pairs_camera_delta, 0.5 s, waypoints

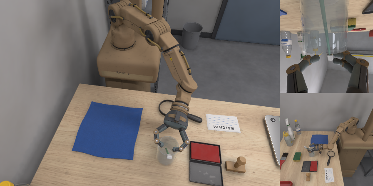R 86 176 614, -34 88 -34, 94 29 -20, 29, tips 0 -22 109, 10 21 109, -10 21 109. Camera 695, 0 -64 -76

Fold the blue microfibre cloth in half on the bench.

position x=+16 y=-64 z=-10 grip=-1 thumb thumb_x=+0 thumb_y=+0 thumb_z=+0 index index_x=+0 index_y=+0 index_z=+0 middle middle_x=+0 middle_y=+0 middle_z=+0
